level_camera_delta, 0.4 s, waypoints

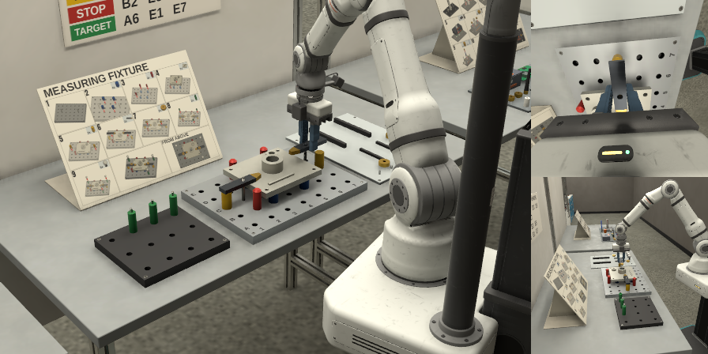R 103 846 1715, 0 100 -1, 66 0 -75, 24. Camera 949, 0 48 88, 100 0 0

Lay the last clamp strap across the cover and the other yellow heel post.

R499512499500500500476
